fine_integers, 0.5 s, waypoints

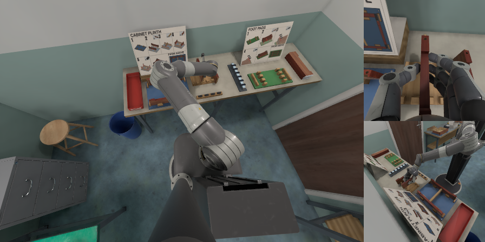R 795 -43 111, 72 9 -68, 13 -99 1, 12, tips 0 -19 175, 30 16 178, 0 16 178, -30 16 178. Base. Camera -3 153 903, 37 -2 -93, -6 -100 0
79523,-4324,11135,-28349,-1962,-12320,1189,0,-1910,17521,3034,1604,17799,0,1608,17771,-3034,1605,17779,0,0,0

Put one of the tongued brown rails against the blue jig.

74151,-2906,15006,-28340,-1988,-12294,40,0,583,16315,3034,181,17256,0,363,17241,-3034,213,17223,28,1,0
